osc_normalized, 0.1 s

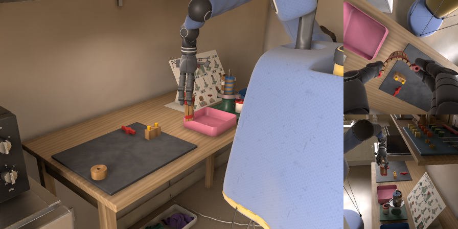R 546 -56 209, 0 1 -100, -58 81 1, 81, tips 0 -56 176, 15 46 178, -15 49 178. Base. Camera -376 844 645, 70 -61 -37, -66 -75 0

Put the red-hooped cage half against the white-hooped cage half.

[0.009, -0.118, 0.014, 0.005, -0.003, -0.087, 0.14, 0.000, 0.000, 0.000, 0.000, 0.000, 0.000, 0.000, 0.000, 0.000, 0.000, 0.000, 0.000]
